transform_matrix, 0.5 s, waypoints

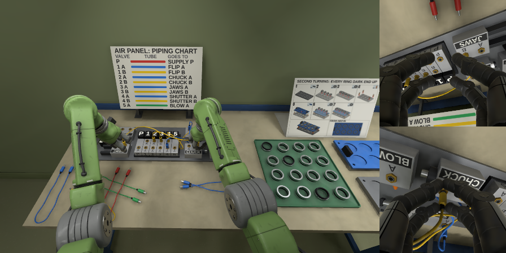R 640 -43 87, 21 6 -98, -34 94 -1, 0, tips 18 -6 148, 18 7 149, -18 10 146, -18 -12 147. L 583 278 159, 28 -13 -95, 42 91 0, 21, tips 18 19 147, 18 -18 147, -18 -19 147, -18 18 147. Base. Head 0 46. Camera 115 1 742, 70 0 -72, 0 -100 0
right matrix: -0.918 -0.337 0.209 0.640 -0.331 0.941 0.065 -0.043 -0.219 -0.010 -0.976 0.087; gripper: 0.000; thumb: 0.018 -0.006 0.148; index: 0.018 0.007 0.149; middle: -0.018 0.010 0.146; ring: -0.018 -0.012 0.147
left matrix: -0.863 0.421 0.280 0.583 0.401 0.907 -0.127 0.278 -0.308 0.003 -0.951 0.159; gripper: 0.021; thumb: 0.018 0.019 0.147; index: 0.018 -0.018 0.147; middle: -0.018 -0.019 0.147; ring: -0.018 0.018 0.147
base: 0.000 0.000 0.000
head: 0.000 0.798

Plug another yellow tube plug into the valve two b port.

right matrix: -0.919 -0.337 0.206 0.639 -0.332 0.941 0.063 -0.044 -0.215 -0.010 -0.977 0.072; thumb: 0.018 0.002 0.143; index: 0.018 -0.007 0.142; middle: -0.018 -0.001 0.142; ring: -0.018 0.000 0.143
left matrix: -0.863 0.421 0.280 0.584 0.401 0.907 -0.127 0.278 -0.308 0.002 -0.951 0.159; gripper: 0.022; index: 0.018 -0.019 0.147; middle: -0.018 -0.018 0.147; ring: -0.018 0.019 0.147
